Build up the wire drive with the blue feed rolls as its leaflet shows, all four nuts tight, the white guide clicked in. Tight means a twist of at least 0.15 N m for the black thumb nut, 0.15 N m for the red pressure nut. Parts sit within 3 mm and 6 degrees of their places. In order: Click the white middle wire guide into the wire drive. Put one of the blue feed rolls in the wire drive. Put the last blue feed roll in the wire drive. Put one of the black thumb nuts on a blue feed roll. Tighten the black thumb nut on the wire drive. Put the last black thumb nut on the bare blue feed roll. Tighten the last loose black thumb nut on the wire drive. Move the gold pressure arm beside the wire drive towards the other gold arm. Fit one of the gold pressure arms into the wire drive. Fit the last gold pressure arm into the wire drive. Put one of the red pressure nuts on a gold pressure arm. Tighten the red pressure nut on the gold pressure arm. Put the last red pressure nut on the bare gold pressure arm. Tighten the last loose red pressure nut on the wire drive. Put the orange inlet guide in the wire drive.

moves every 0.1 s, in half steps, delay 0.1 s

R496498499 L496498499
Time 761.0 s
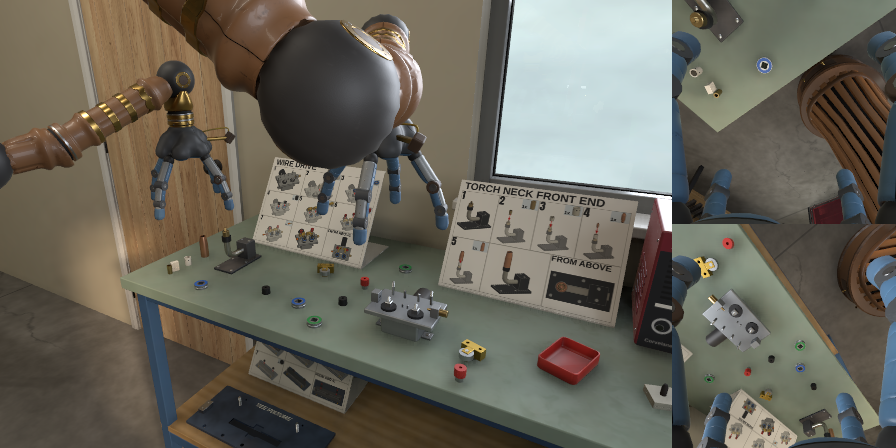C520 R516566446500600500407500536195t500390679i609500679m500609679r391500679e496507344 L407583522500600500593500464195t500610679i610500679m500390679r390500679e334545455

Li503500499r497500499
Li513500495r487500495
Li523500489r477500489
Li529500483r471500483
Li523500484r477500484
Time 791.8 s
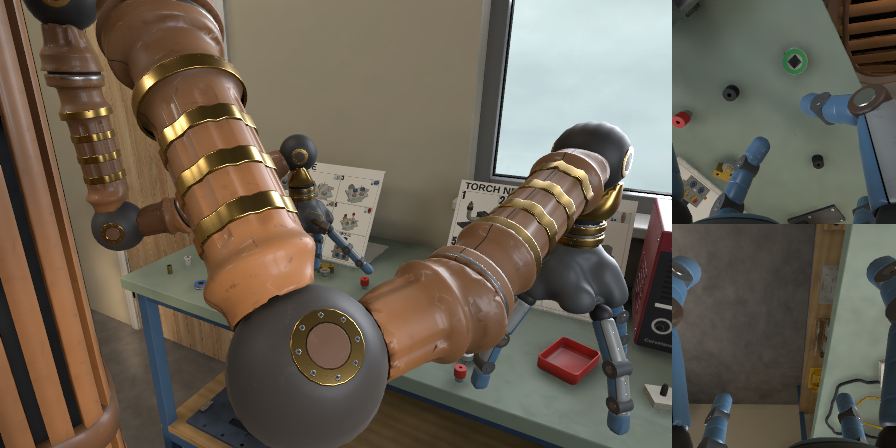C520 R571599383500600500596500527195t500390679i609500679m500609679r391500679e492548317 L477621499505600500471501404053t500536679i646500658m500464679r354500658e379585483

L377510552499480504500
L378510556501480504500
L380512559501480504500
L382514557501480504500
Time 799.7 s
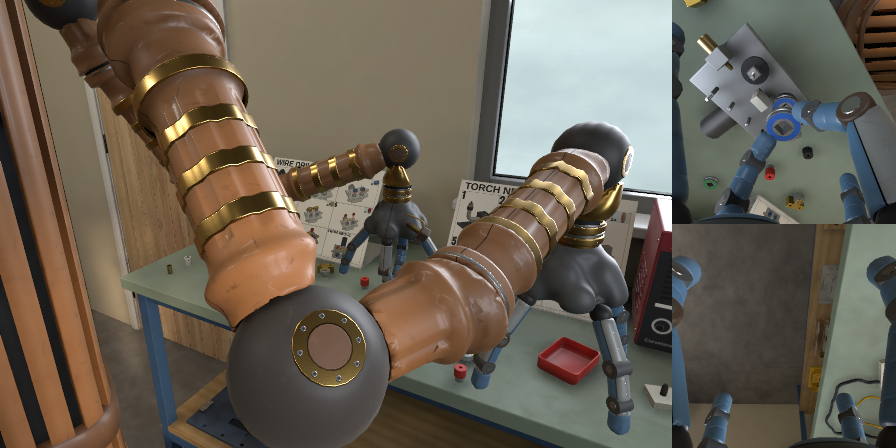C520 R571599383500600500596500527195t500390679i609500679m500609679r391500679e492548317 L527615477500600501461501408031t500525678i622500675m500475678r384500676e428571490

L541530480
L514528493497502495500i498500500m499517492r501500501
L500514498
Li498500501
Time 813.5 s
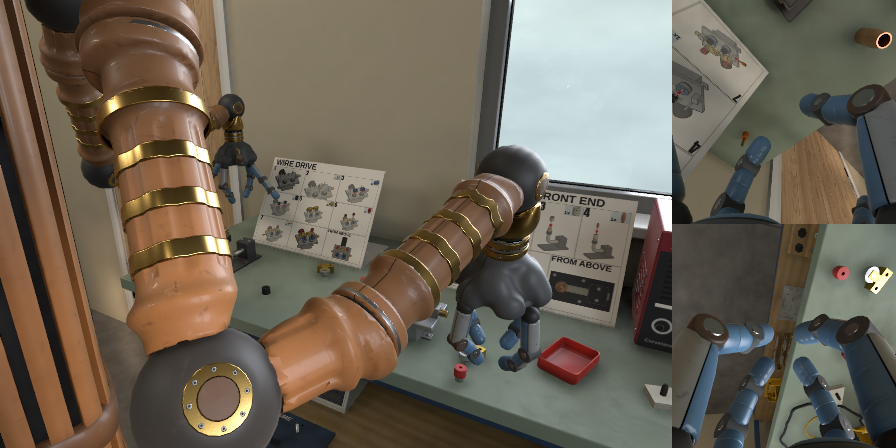C520 R556605401509598519589484543037t500472679i528500679m500528679r472500679e472561322 L416608613500600500456500410051t500535679i645500658m500465679r355500658e348566539

R465502550513490495500e462526525
R462502553513488495500e463526529
R462504557515486495500e462528533
R457508560515486497500e462528537
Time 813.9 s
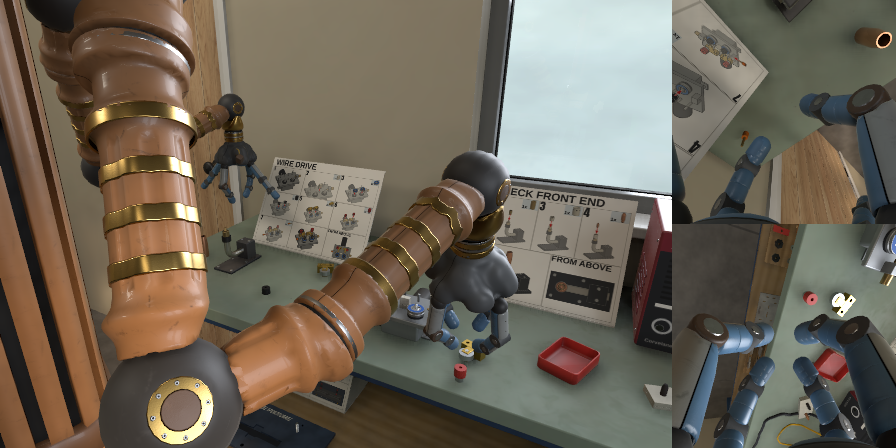C520 R548605413511595530584475549037t500472679i528500679m500528679r472500679e463566327 L416609613500600500456500410051t500535679i645500658m500465679r355500658e348566539

R454510566515486499500e463526541
R448514571514484501500e466526544
R444518574514482503500e467528548
R441520580514482503500e469528553
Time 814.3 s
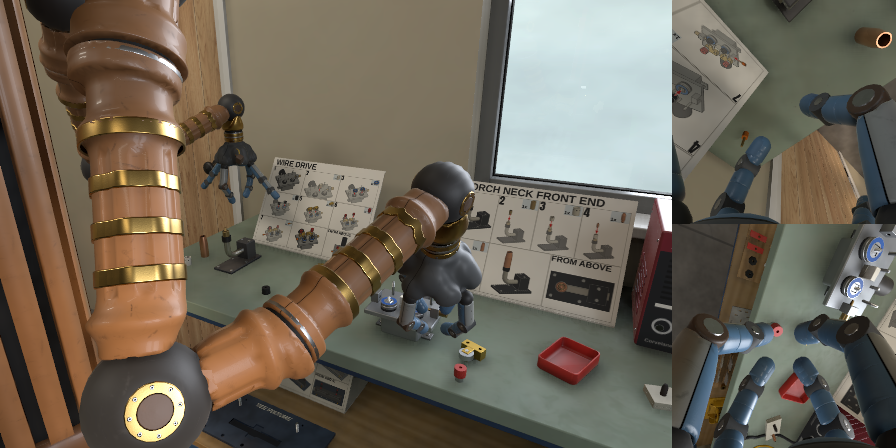C520 R538608429509591541577468555037t500472679i528500679m500528679r472500679e455572335 L416609613500600500456500410051t500535679i645500658m500465679r355500658e348566539

R440518583515480505500e472526555
R439514585515478505500e476524558
R441508588516478503500e477524561
R444502593516478501500e481522563
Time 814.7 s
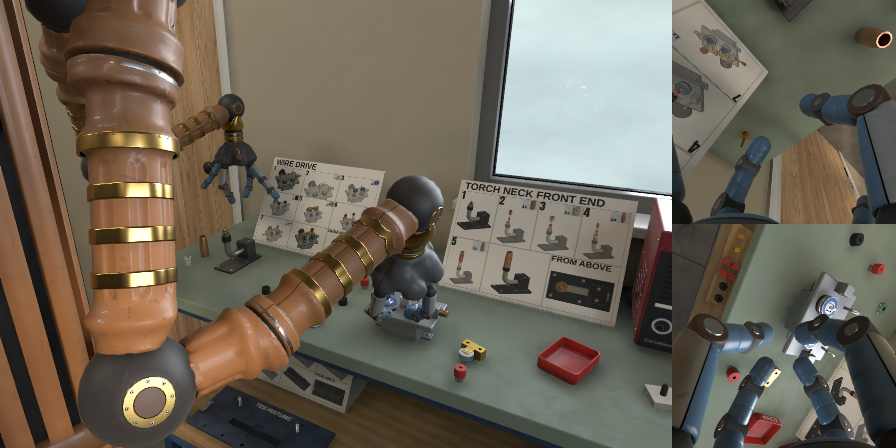C520 R525612448499586551569464562037t500472679i528500679m500528679r472500679e448577346 L416609613500600500456500410051t500535679i645500658m500465679r355500658e348566539

R447494595516478499500e487520565
R449486596516478499500e490518565
R451480596517478497500e492516566
R455472597520476494500e496514567
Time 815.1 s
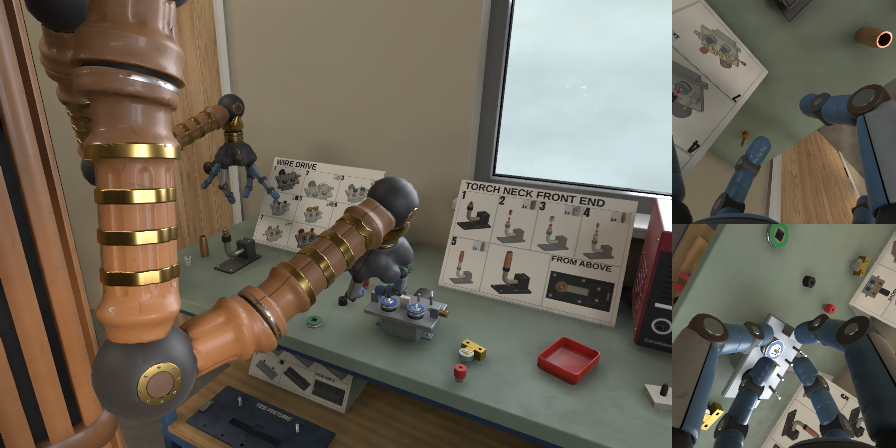C520 R512610470490579560558455568037t500472679i528500679m500528679r472500679e444582360 L416609613500600500456500410051t500535679i645500658m500465679r355500658e348567539

R460466596520476492500e501512566
R464462593519476490500e507510565
R467456591519476488500e511508564
R469452590519476488500e516506562
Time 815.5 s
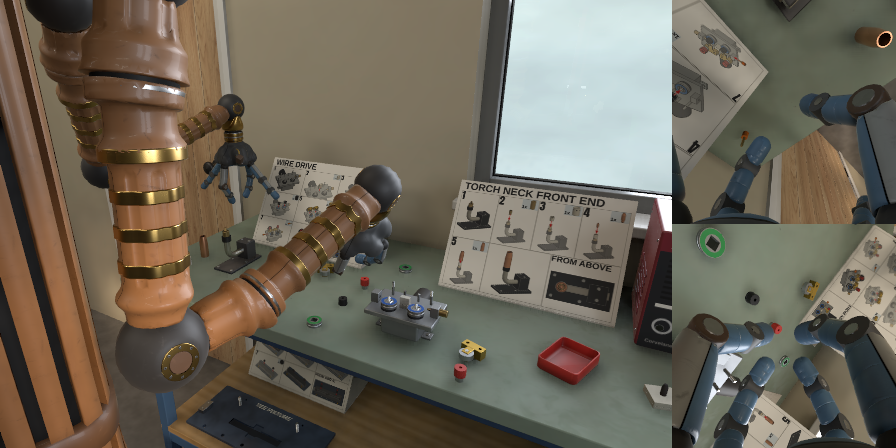C520 R503603492483571568542443570037t500472679i528500679m500528679r472500679e444584374 L416609613500600500456500410051t500535679i645500658m500465679r355500658e348567539

R474450585519478486500e520504561
R477448581518478483500e523502558
R478452575514476480500e529500555
R478458569512476480500
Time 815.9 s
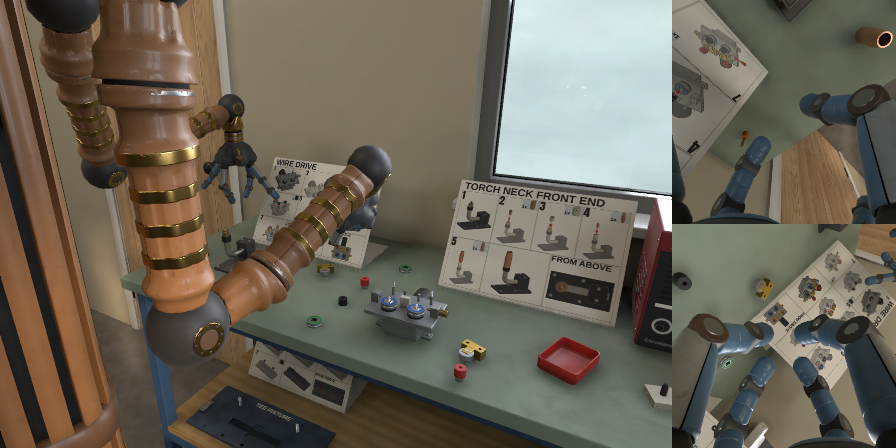C520 R497594510478564573525431568037t500472679i528500679m500528679r472500679e448585387 L416609613500600500456500410051t500535679i645500658m500465679r355500658e348567539

R477468561508478481500
R476478554500478482500
R478490548494476480500e549492551
R479498543492476480500e556488546
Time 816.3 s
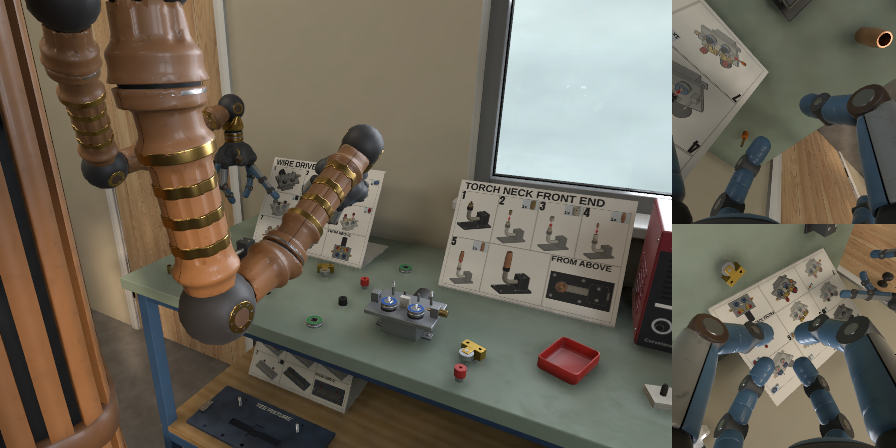C520 R491585527473564572499425566037t500472679i528500679m500528679r472500679e455585398 L416609613500600500456500410051t500535679i645500658m500465679r355500658e348567539

R479500543489472475500e566484548
R477496540489470473500e569480549
R479488534493470474500e566480544
R479478530497468473500e565478540
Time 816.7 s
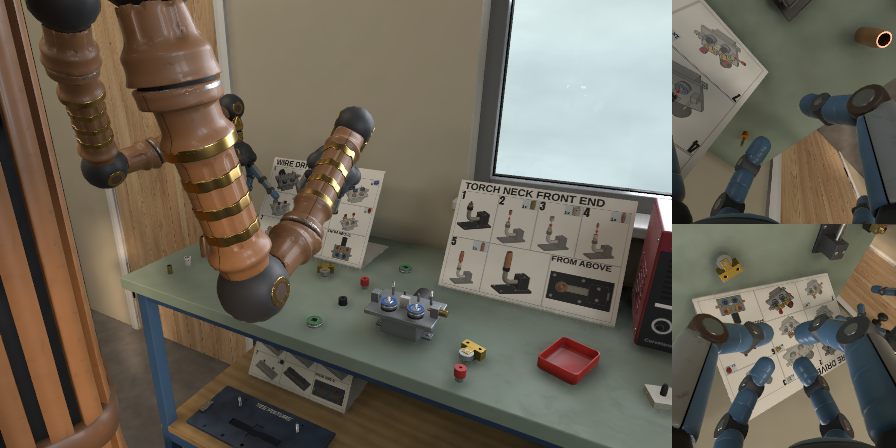C520 R487586535472572563477431569037t500472679i528500679m500528679r472500679e467582408 L416609613500600500456500410051t500535679i645500658m500465679r355500658e348567539

R480470527501466474500e566474538
R479468522503464476500e567472532
R477472520505462477500e566470528
R481476514505464477500e564468526
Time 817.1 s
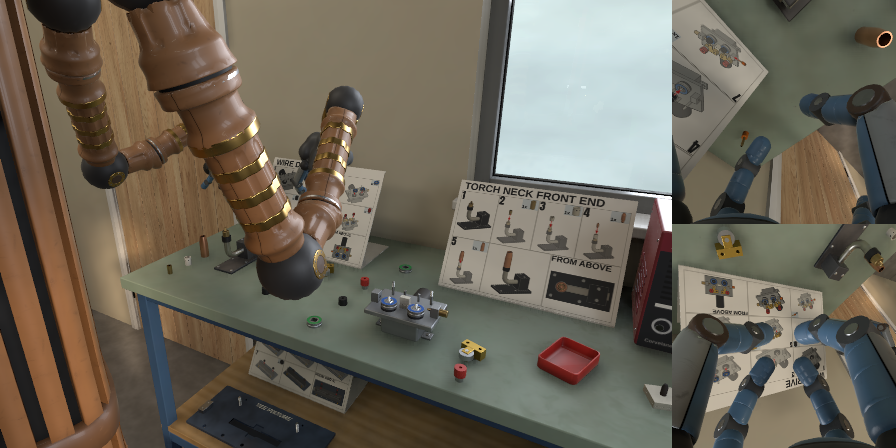C520 R481580543472579554444441558037t500472679i528500679m500528679r472500679e481577416 L416609613500600500456500410051t500535679i645500658m500465679r355500658e348567539

R482480508503464476500e563468521
R485486503503464478500e561466519
R488492498501466478500e560466515
R491500492498466479500e559464512
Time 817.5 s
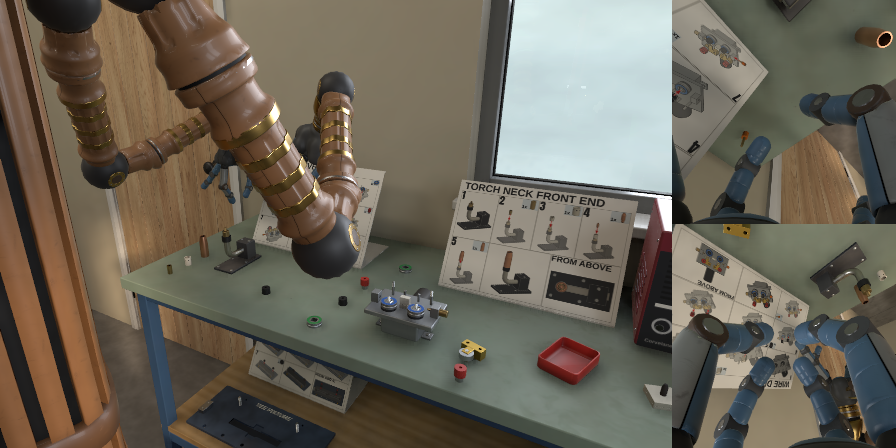C520 R477577545473583549420453537037t500472679i528500679m500528679r472500679e494570420 L416609613500600500456500410051t500535679i645500658m500465679r355500658e348567539

R495506487498468481500e558464508
R502510482496470481500e556464506
R504514478494470480500e552462505
R507518477493472482500e550462504
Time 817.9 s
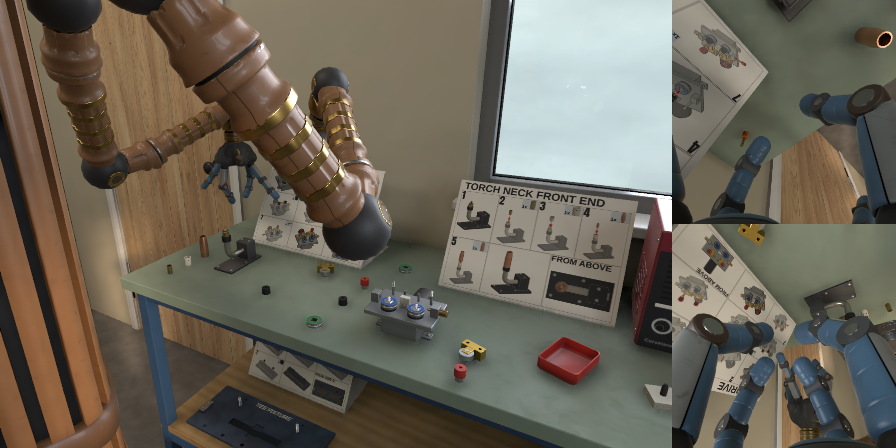C520 R476579543476588541407468516037t500472679i528500679m500528679r472500679e507563421 L416609613500600500456500410051t500535679i645500658m500465679r355500658e348567539

R510522473493474482500e549462502
R514522470491474484500e545462499
R519524469491476486500e543462501
R519526467489478485500e541464498
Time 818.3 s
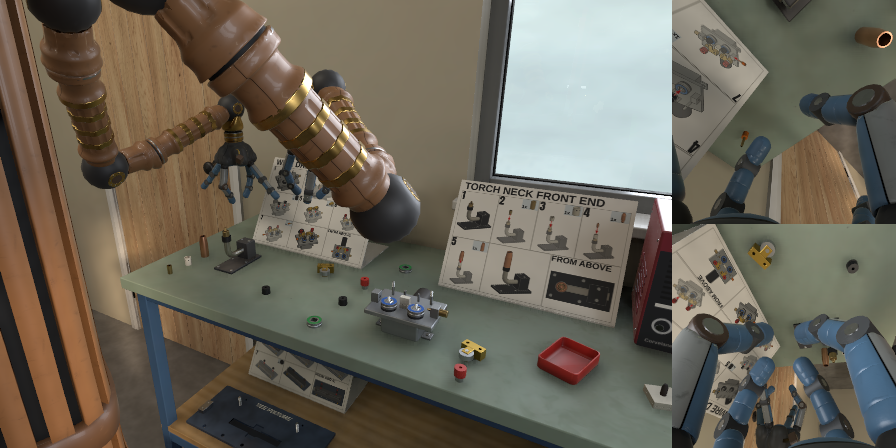C520 R479584538482593531402482497037t500472679i528500679m500528679r472500679e517555420 L416609613500600500456500410051t500535679i645500658m500465679r355500658e348567539

R522526464489480485500e537466498
R522524464488480487500e535466497
R524524464490482490500e533468497
R526524465490484490500e530470494
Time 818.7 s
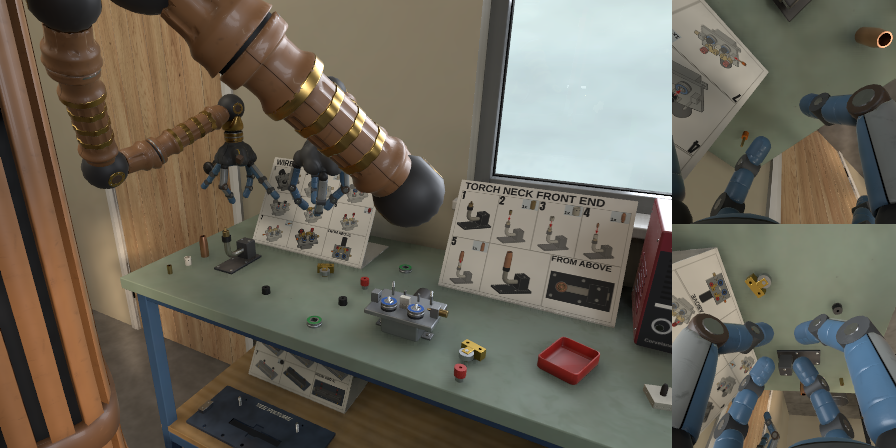C520 R484590530488597521402491482037t500472679i528500679m500528679r472500679e525548419 L416609613500600500456500410051t500535679i645500658m500465679r355500658e348567539

R524522462489484492500e526470495
R524520462489486492500e526472495
R523520466489488492500e523474497
R523518468489488494500e519476498
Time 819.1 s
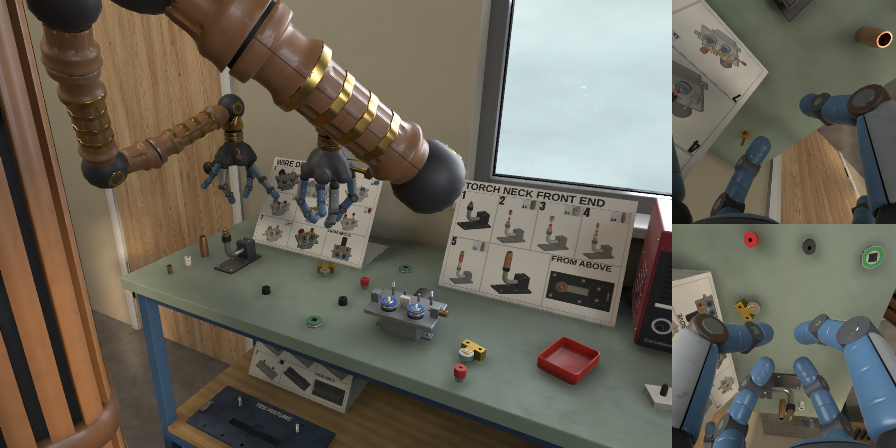C520 R489595523492599514404496472037t500472679i528500679m500528679r472500679e531542416 L416609613500600500456500410051t500535679i645500658m500465679r355500658e348567539

R523516468491490494500e517478497
R521516470491492494500e517480497
R518512473493492494500e513482499
R517510477493494496500e511484498
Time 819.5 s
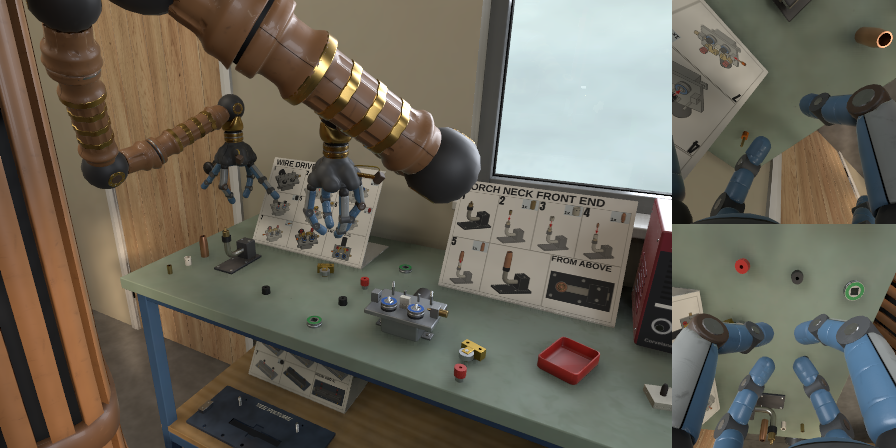C520 R495600516497600506407499464037t500472679i528500679m500528679r472500679e535537415 L416609613500600500456500410051t500535679i645500658m500465679r355500658e348567539

R515508479495496497500e508488500
R512506482496496497500e508490500
R509504486496496497500
R506504489
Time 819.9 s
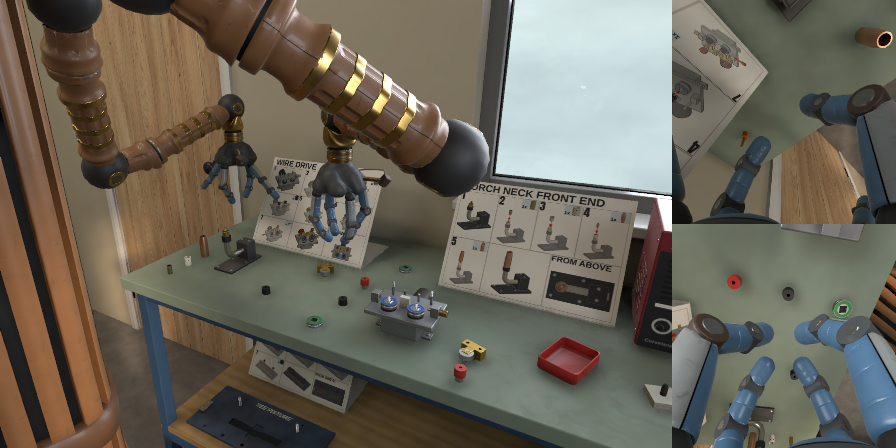C520 R499602511500600501408500460037t500472679i528500679m500528679r472500679e538535413 L416609613500600500456500410051t500535679i645500658m500465679r355500658e348567539

R502502492
hold
hold
hold
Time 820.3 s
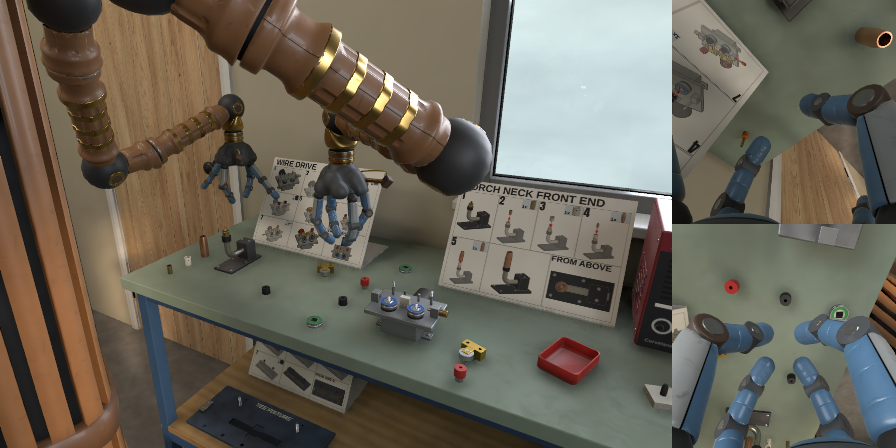C520 R499603510500600500409500459037t500472679i528500679m500528679r472500679e538534413 L416609613500600500456500410051t500535679i645500658m500465679r355500658e348567539

hold
hold
R501498494
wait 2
R500500498
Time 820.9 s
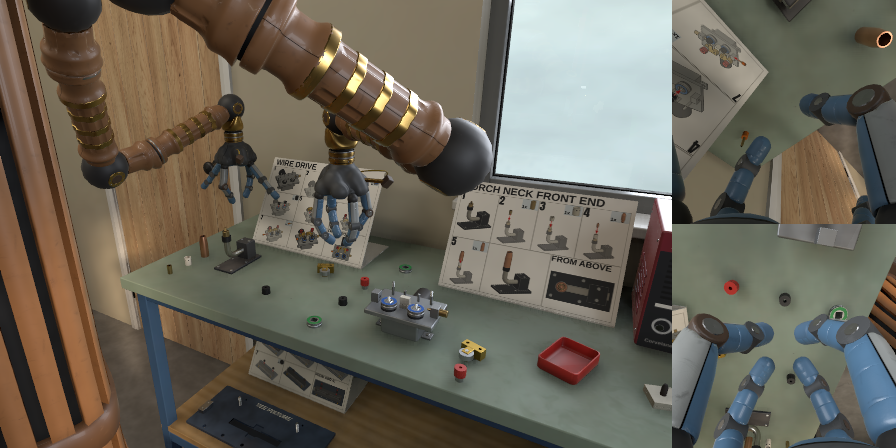C520 R500603510500600500409500459037t500472679i528500679m500528679r472500679e538534412 L416609613500600500456500410051t500535679i645500658m500465679r355500658e348567539

hold
hold
R499512496
R499528496
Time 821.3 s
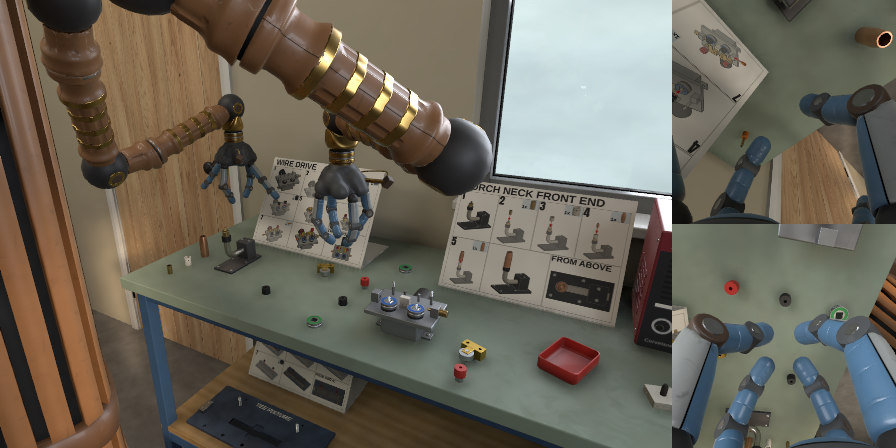C520 R500603510500600500409500459037t500472679i528500679m500528679r472500679e538534413 L416609613500600500456500410051t500535679i645500658m500465679r355500658e348567539

R501550496
R500570498
R501586496500500500500
R501594496
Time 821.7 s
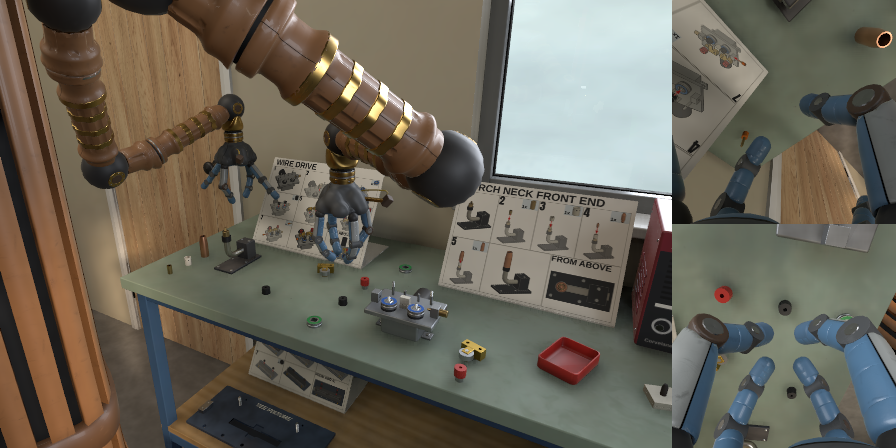C520 R500617510500600500409500459037t500472679i528500679m500528679r472500679e535538412 L416609613500600500456500410051t500535679i645500658m500465679r355500658e348567539

R501590496
R500576498
R501556496
R499536496e493506505
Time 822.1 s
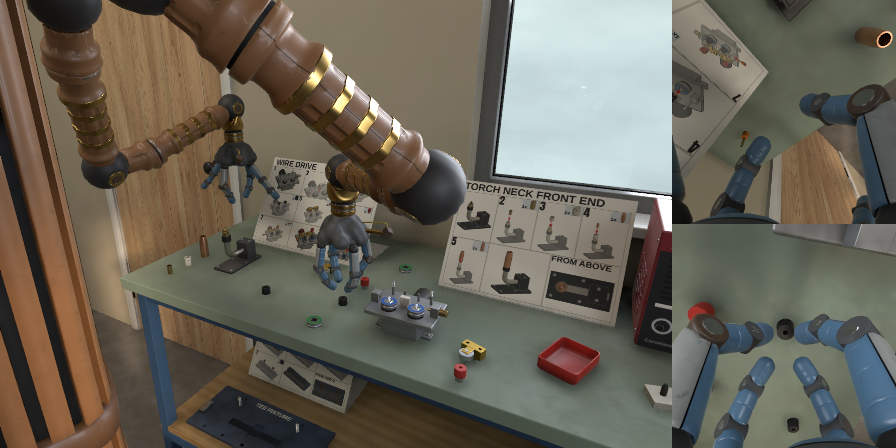C520 R500636510500600499409499459037t500472679i528500679m500528679r472500679e530545412 L416609613500600500456500410051t500535679i645500658m500465679r355500658e348567539

R499518496
hold
hold
hold
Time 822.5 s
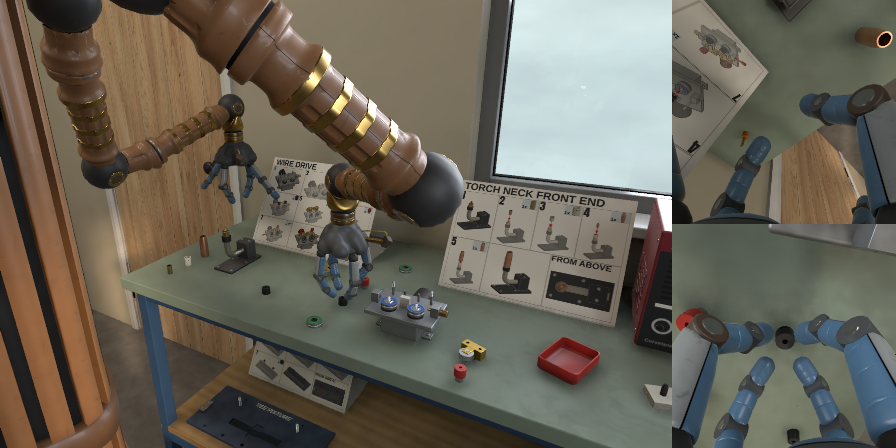C520 R500639510500600500409500459037t500472679i528500679m500528679r472500679e529546412 L416609613500600500456500410051t500535679i645500658m500465679r355500658e348567539

R496508497
R495520497
R495524497
R496520497
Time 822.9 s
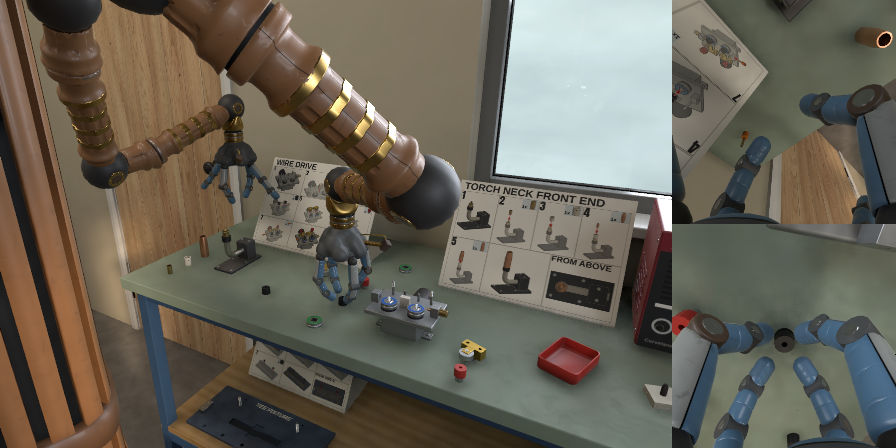C520 R499642510500600500409500459037t500472679i528500679m500528679r472500679e528547412 L416609613500600500456500410051t500535679i645500658m500465679r355500658e348567539

R498512498
hold
hold
Rt500502500i497500500m500497500r503500500
Rt500504500i495500500m500495500r505500500
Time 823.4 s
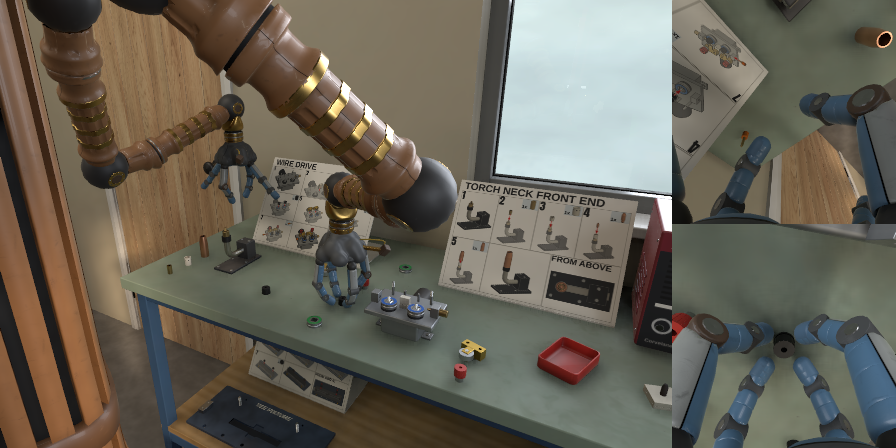C520 R499645510500600500409500459037t500472679i528500679m500528679r472500679e527548412 L416609613500600500456500410051t500535679i645500658m500465679r355500658e348567539

Rt500504500i495500500m500495500r505500500
Rt500504500i494500500m500494500r506500500
Rt500504500i494500500m500494500r506500500
Rt500504501i494500500m500494500r506500500
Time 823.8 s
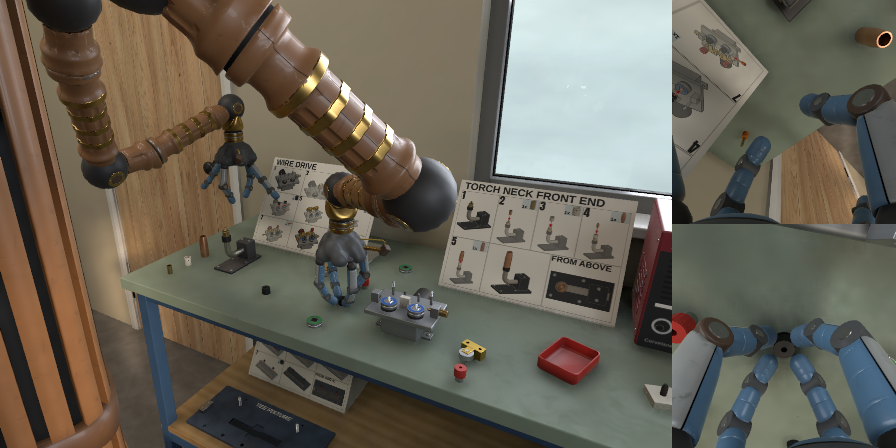C520 R499645510500600500409500459026t500477679i522500679m500522679r478500679e527548412 L416609613500600500456500410051t500535679i645500658m500465679r355500658e348567539

Rt500504500i494500499m500494499r506500499
Rt500501500i499500499m500494499r501500499
Rt500503498i495500497m500496497r505500497
Rt500508496i488500494m500490494r512500494
